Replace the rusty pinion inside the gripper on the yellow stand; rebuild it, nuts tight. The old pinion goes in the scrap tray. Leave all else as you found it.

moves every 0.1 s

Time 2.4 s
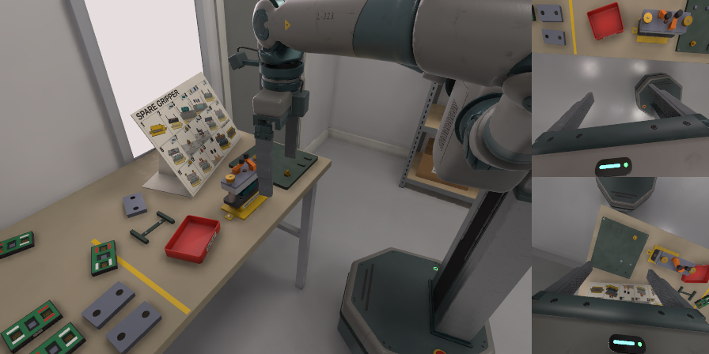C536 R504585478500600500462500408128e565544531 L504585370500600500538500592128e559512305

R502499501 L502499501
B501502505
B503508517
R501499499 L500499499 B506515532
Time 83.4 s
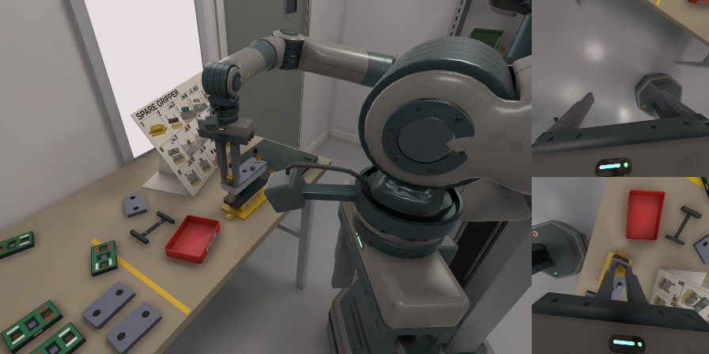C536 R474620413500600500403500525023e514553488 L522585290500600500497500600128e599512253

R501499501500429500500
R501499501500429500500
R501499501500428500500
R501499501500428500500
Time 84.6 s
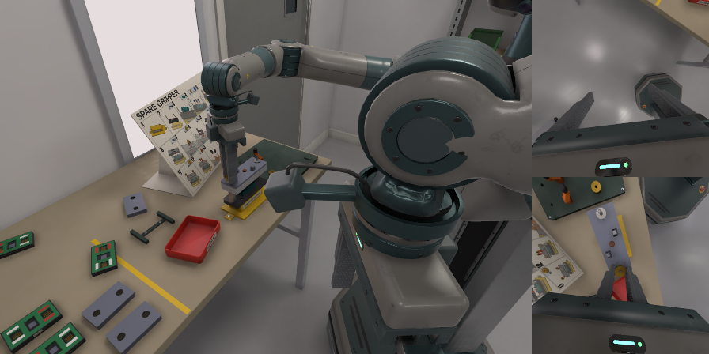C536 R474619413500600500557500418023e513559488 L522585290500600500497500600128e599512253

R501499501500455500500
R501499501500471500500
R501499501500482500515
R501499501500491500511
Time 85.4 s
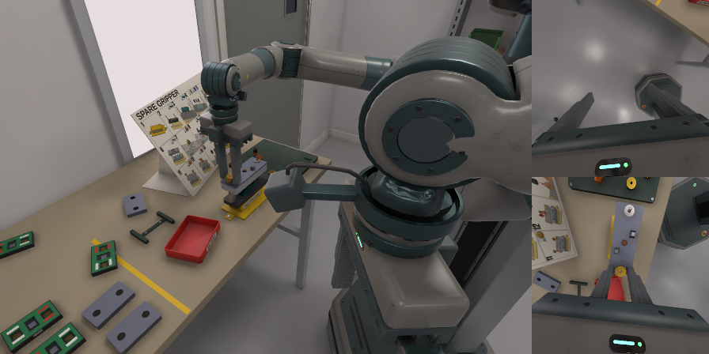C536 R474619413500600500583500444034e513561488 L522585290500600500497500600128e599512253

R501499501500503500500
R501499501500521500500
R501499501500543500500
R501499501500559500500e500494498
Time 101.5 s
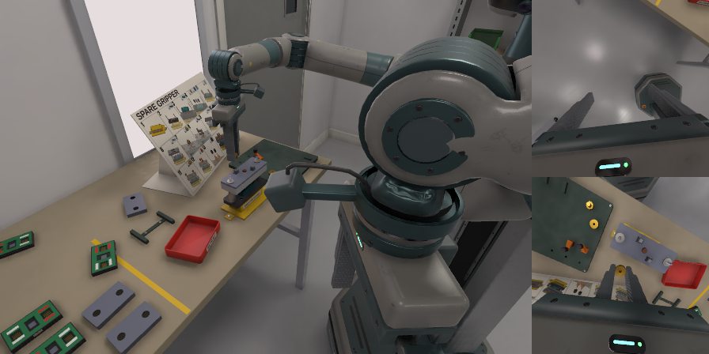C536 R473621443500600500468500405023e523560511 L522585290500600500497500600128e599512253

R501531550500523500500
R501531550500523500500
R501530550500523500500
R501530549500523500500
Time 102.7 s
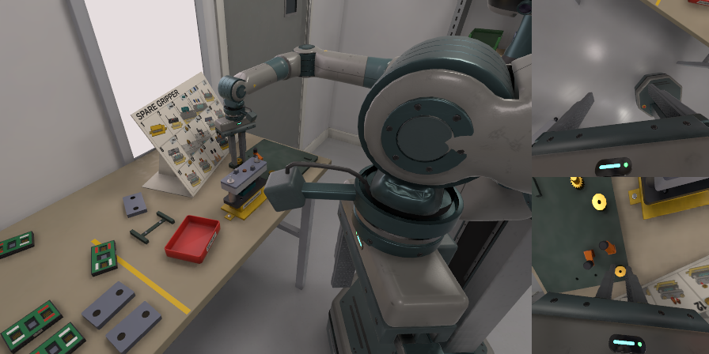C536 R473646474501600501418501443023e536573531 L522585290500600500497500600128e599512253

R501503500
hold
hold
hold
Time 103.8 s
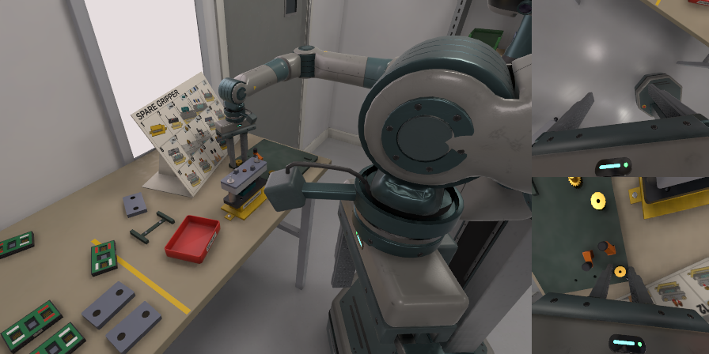C536 R473647474501600501418501443036e536574531 L522585290500600500497500600128e599512253

R501493500
R500489500e499491500
R501486501500502500534e500491500
R501482501500508500500
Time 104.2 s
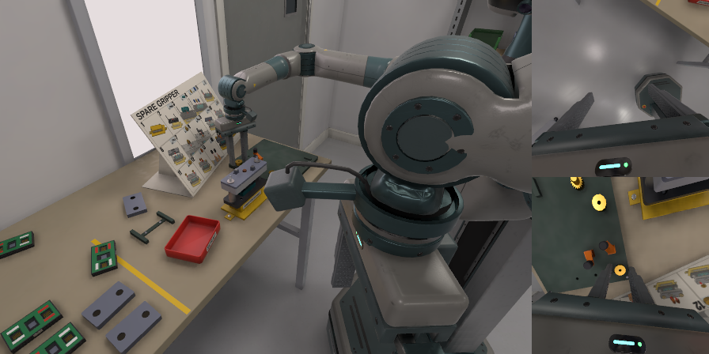C536 R473645474500600500418501443054e536572531 L522585290500600500497500600128e599512253

R502479500500515500500
R501471497500520500500
R502464493500522500500
R503459484500523500500
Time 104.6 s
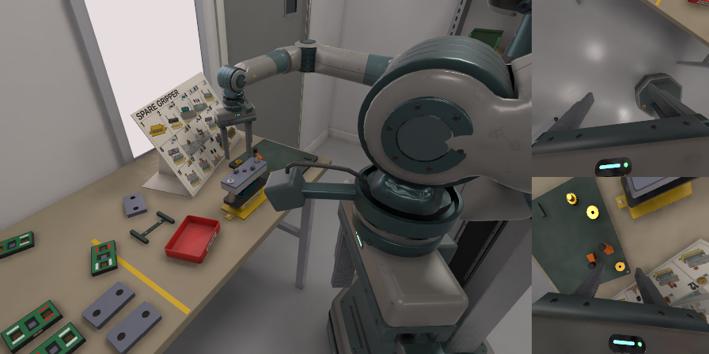C536 R473638474501600500410501457070e536568531 L522585290500600500497500600128e599512253

R506459475500523500500
R507462466500523501500
R509466460500523500500
R509469457500523500500e484481476
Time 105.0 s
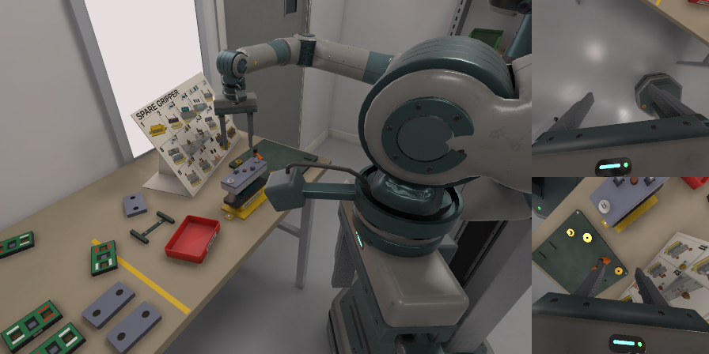C536 R475624464500600500401500485070e533562526 L522585290500600500497500600128e599512253

R510470456500523500500e483480473
R510473455500523500500e484482473
R510476454499523500500e483483470
R510483452499523500500
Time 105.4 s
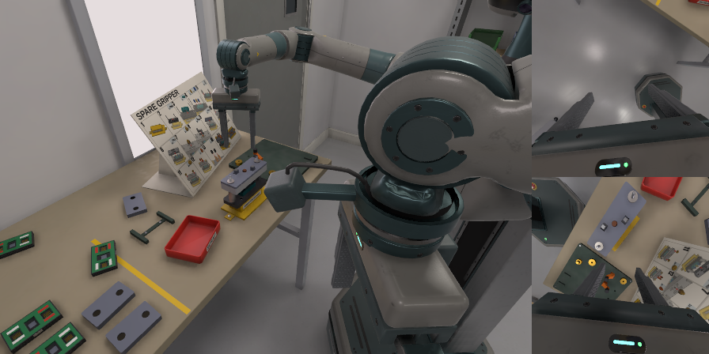C536 R478615449500600500401500512070e527555517 L522585290500600500497500600128e599512253

R510489450499523500500
R511497451500523500500
R510502455500523500500
R508505464500523500500
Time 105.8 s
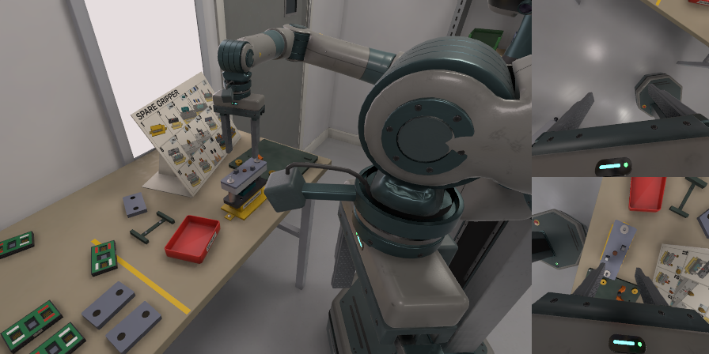C536 R481613432500600500407500538070e522552507 L522585290500600500497500600128e599512253

R506506473499522500500
R504504484499516500500
R503502493
hold
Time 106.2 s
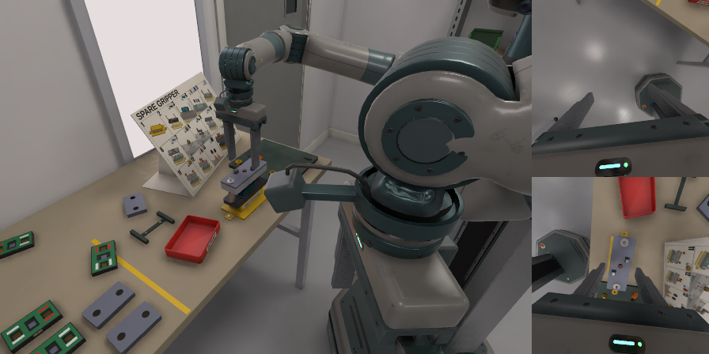C536 R482615425501600500417500556070e519552502 L522585290500600500497500600128e599512253

hold
hold
R501511501
R501521501500500501500
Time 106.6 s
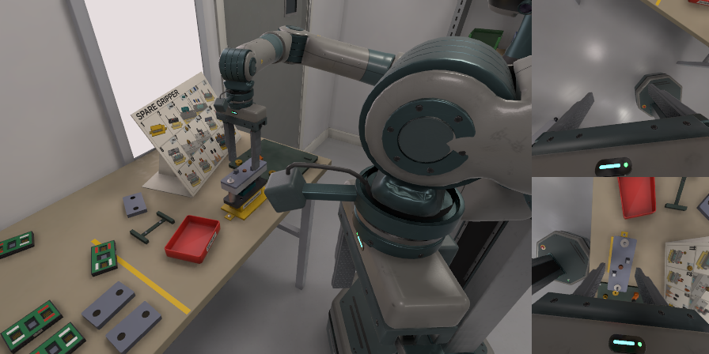C536 R482616425500600500417501556070e519553502 L523585290500600500497500600128e599512253

R501523502
R501517501
R501509501
R501506501
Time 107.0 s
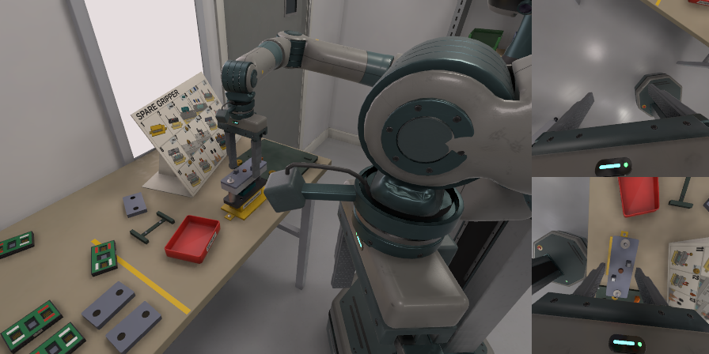C536 R482622425500600500417500556070e519556502 L522585290500600500497500600128e599512253

hold
hold
hold
R501499501500500500460
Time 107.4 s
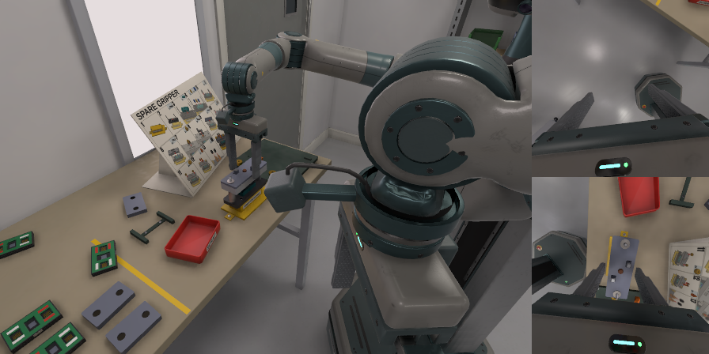C536 R482623425500600500417500556070e519557502 L522585290500600500497500600128e599512253

R501499501500500500460
R501499501500500500460
R501499501500500500490
R501499501500500500490
R501499501500500500490
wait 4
R501495501
R501491501
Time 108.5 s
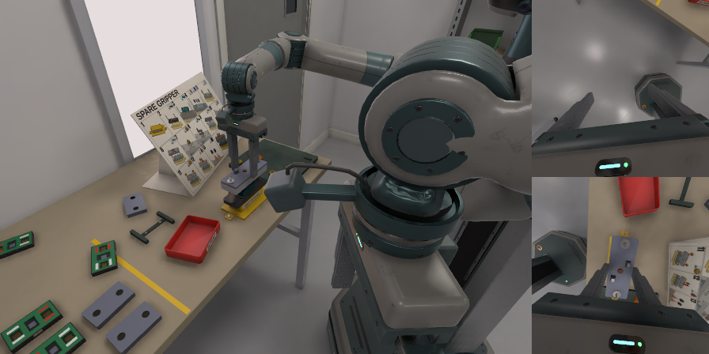C536 R482623425500600500417500556055e519557502 L522585290500600500497500600128e599512253

R501485500
R501481501
R501478501
R502477502
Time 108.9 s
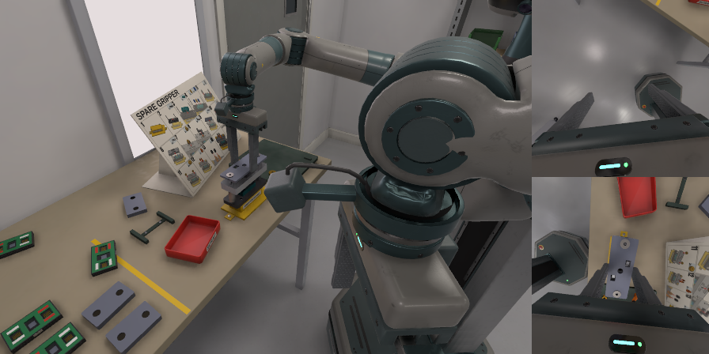C536 R482617425500600500417500556055e519554502 L522585290500600500497500600128e599512253

R503477504
R505478507e504487503
R508481514e507489510
R512485521e510491517
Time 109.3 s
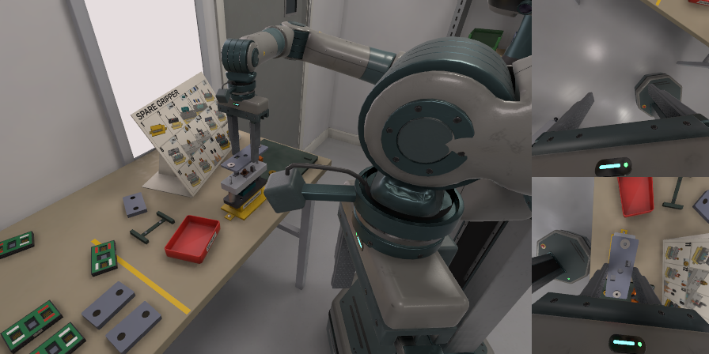C536 R484610428500600500417500556055e521550503 L522585290500600500497500600128e599512253

R517490530
R521494537
R525498545
R528502551
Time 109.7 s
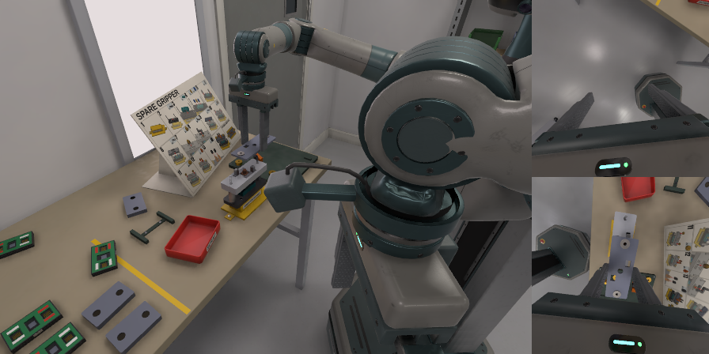C536 R490608440499600500417499556055e527549514 L522585290500600500497500600128e599512253

R531507555
R532511557
R532516556
R530521552e539516545
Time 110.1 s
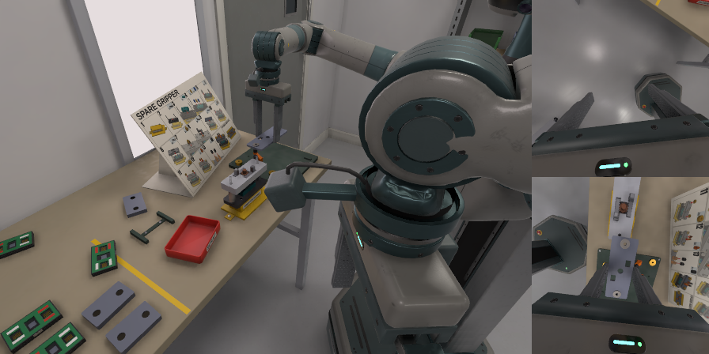C536 R500613458499600500417500556055e538554531 L522585290500600500497500600128e599512253

R527528547e537517539
R525535543
R523539540
R521541538
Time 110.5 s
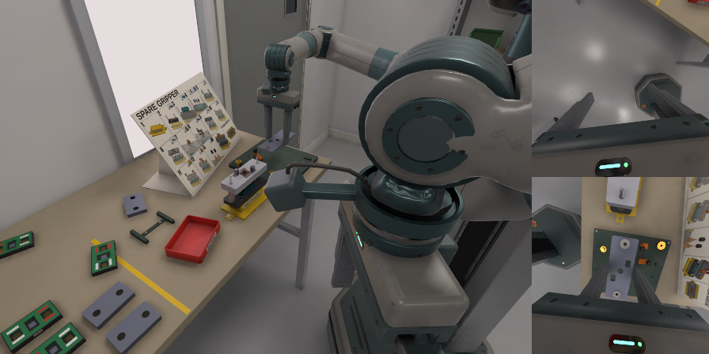C536 R508624472500600500417500556055e551560544 L522585290500600500497500600128e599512253

R519539533
R517537528
R513535520
R509534514
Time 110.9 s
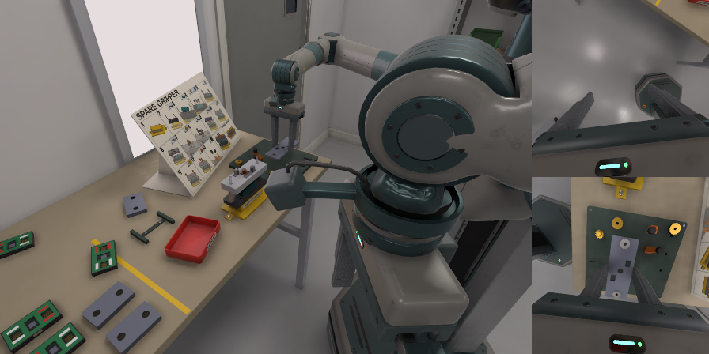C536 R513637481500600500417500556055e560567551 L523585290500600500497500600128e599512253

R505530508
R502525504
R502518501e500506500
R501513500e498503498
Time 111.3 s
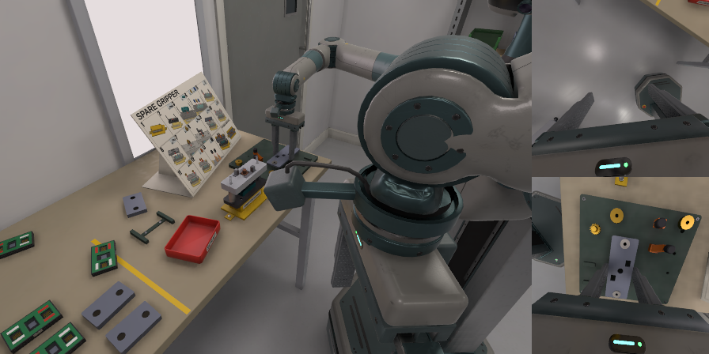C536 R514646483500600500417500556055e562571552 L522585290500600500497500600128e599512253

R501508500e498501499
R501505500
hold
R501500500
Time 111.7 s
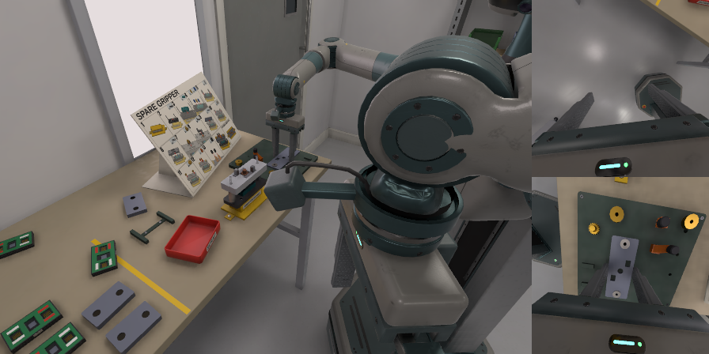C536 R514648483500600500417500556055e562571552 L522585290500600500497500600128e599512253

hold
hold
R501499500500500500515
hold
hold
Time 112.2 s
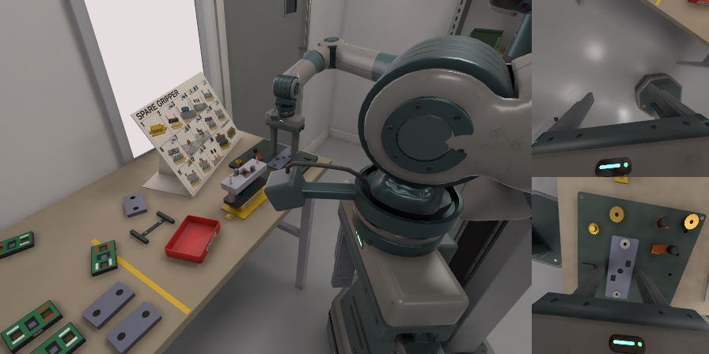C536 R514648482500600500417500556070e562571552 L522585290500600500497500600128e599512253

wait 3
R501497500
R501494500
R501491500
R500488499500500500460
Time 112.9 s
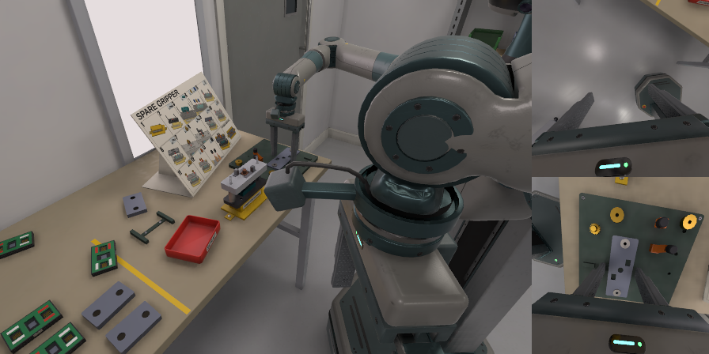C536 R514646482500600500417500556070e562571552 L522585290500600500497500600128e599512253

R498482495500502500460
R494475488500503500460
R487468476500505500500
R481463465500505500463
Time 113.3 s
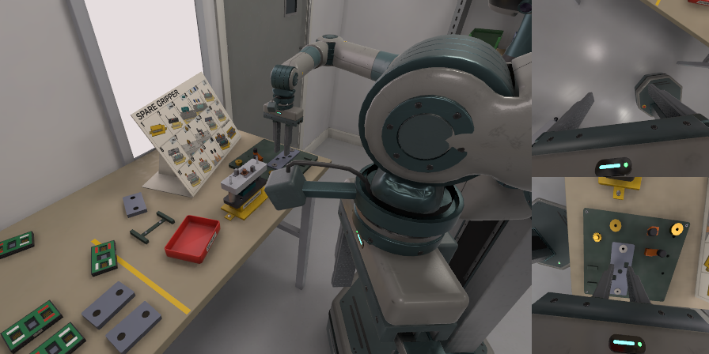C536 R511638478500600500419500559029e559568550 L523585290500600500497500600128e599512253

R477461456500506500500e456478466
R475460452500506500500
R474460450500506500500
R474460450500506500500
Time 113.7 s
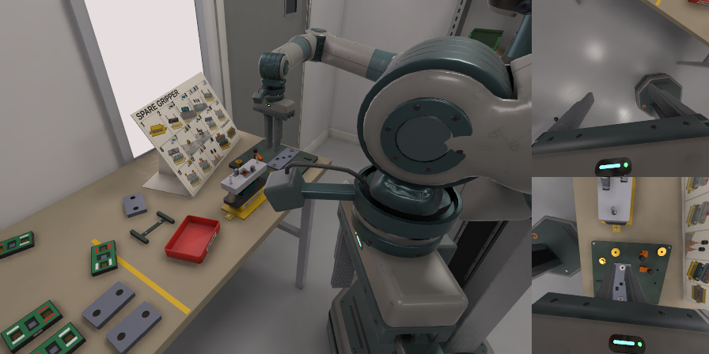C536 R503625462500600500424500565021e545561539 L522585290500600500497500600128e599512253

R473461449500505500500
R473464449500505500500
R472471446500505501500e463480448
R470480444500506501500e464483444
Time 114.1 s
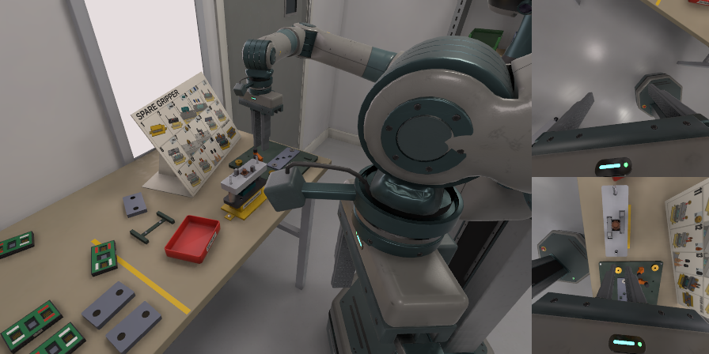C536 R493614445501600500428500569021e532554523 L522585290500600500497500600128e599512253

R471490444500506501500
R473499448499506501500
R478506458499506501500
R484509470499505501500
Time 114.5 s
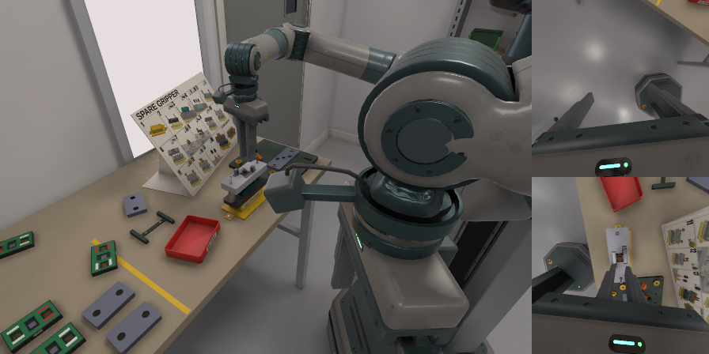C536 R485613430501600500432500573021e522551506 L522585290500600500497500600128e599512253

R491507483500504501500
hold
hold
hold
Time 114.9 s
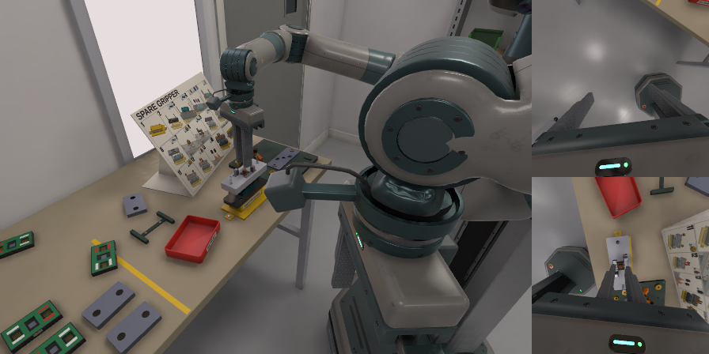C536 R482615425500600500435500576021e519552501 L522585290500600500497500600128e599512253

hold
R500509501
R500518501
R500521501
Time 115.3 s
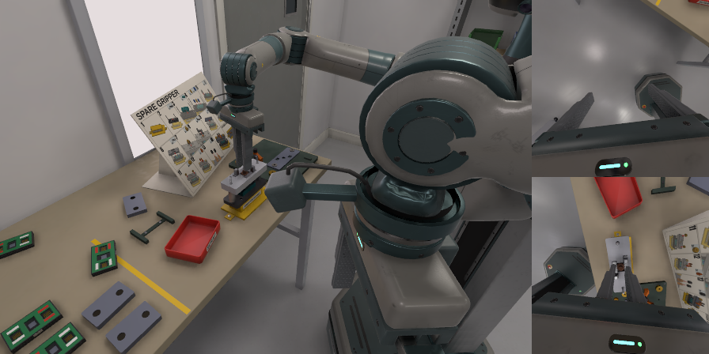C536 R482619425500600500435500576021e519553502 L523585290500600500497500600128e599512253

R501516501
R501510501
R501505501
R501503501
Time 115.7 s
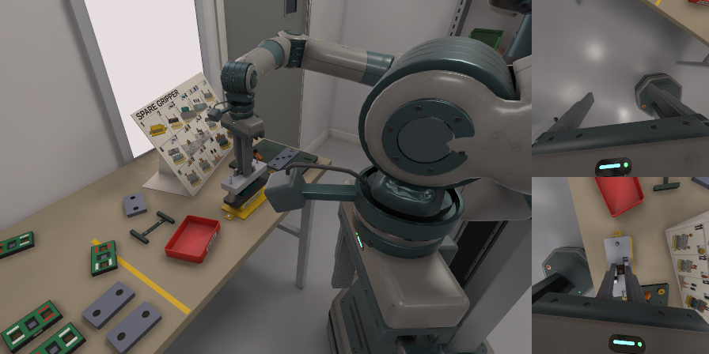C536 R482622425500600500435500576021e519556502 L522585290500600500497500600128e599512253

hold
hold
R501499501499500500478
hold
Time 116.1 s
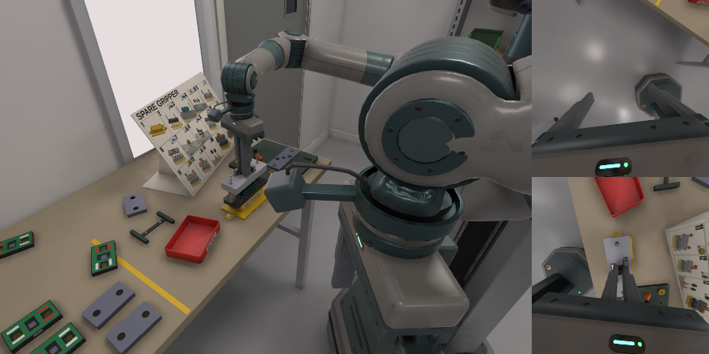C536 R482623425500600500435500576011e519556502 L522585290500600500497500600128e599512253

R501499501
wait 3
R501496501
R500493500
R500492501
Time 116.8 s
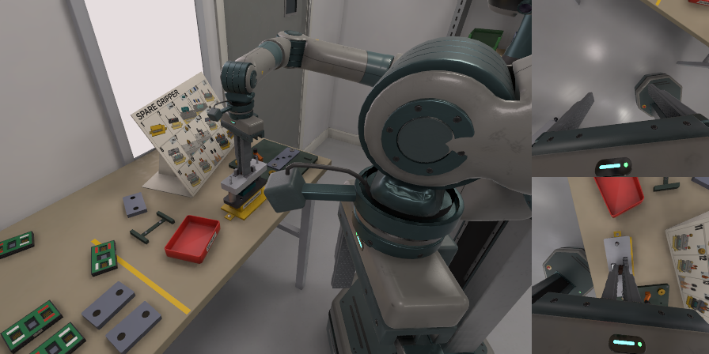C536 R482622425500600500435500576010e519556502 L522585290500600500497500600128e599512253

R499495501
R499497502
hold
R502499500
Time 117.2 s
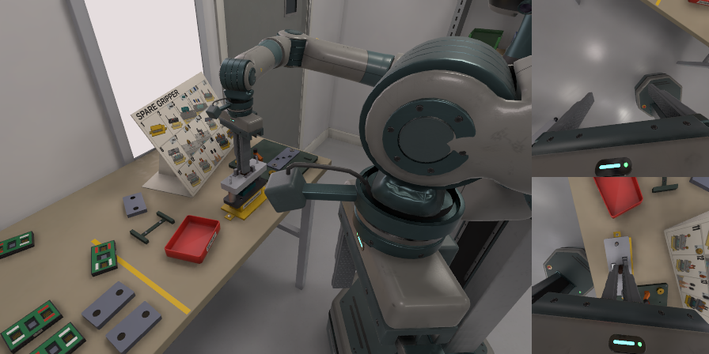C536 R482621425500600500435500576010e519556502 L523585290500600500497500600128e599512253

R504499499
hold
hold
R501498501
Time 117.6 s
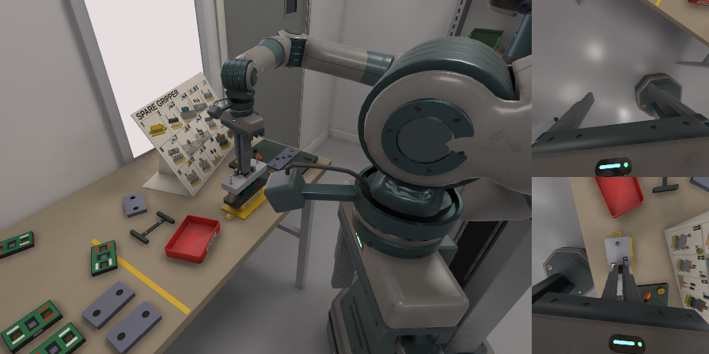C536 R482621425500600500435500576010e519556502 L522585290500600500497500600128e599512253

R500498501
R500495501
R500492501
R500483500
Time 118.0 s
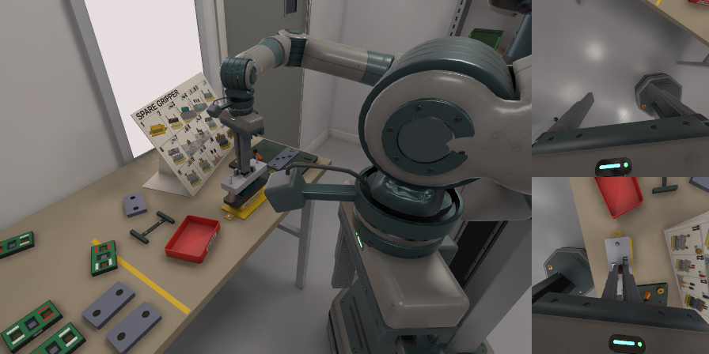C536 R482620425500600500435500576010e519555502 L522585290500600500497500600128e599512253

R498475497
R489471486
R479473473
R469483460
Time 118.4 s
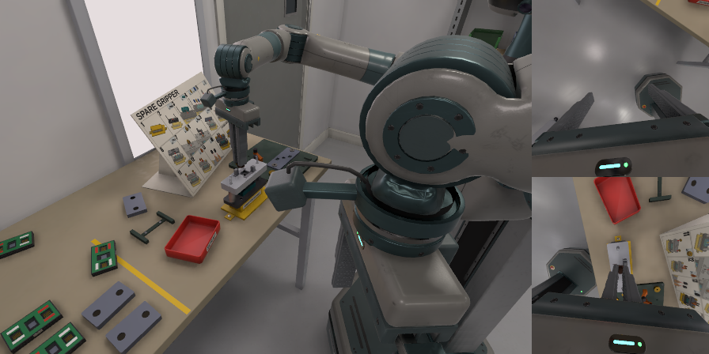C536 R479612421500600499435501576010e518551497 L523585290500600500497500600128e599512253

R464495452
R463511451
R464525453
R466536456
